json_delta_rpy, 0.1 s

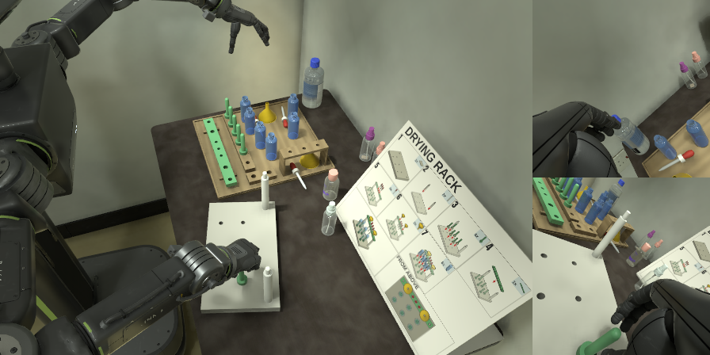R 432 -313 89, 6 7 -100, 82 57 9, 26, tips 13 20 104, 20 59 106, 5 59 105, -8 34 50, -18 34 45. L 580 243 264, 10 -9 -99, -99 1 -10, 81, tips 13 10 103, 18 -89 104, 3 -90 105, -11 -90 102, -24 -88 86. Base. Camera 383 -762 875, 15 65 -75, 97 -24 -1

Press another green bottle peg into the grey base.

{"right": {"grip": 0.35}}
